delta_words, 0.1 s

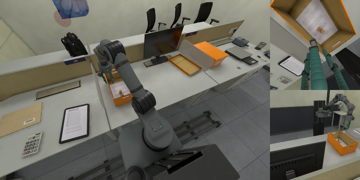R -234 670 589, 0 100 0, 92 0 39, 62. Base. Camera 929, 0 81 58, 100 0 0

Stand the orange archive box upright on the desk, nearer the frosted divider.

done
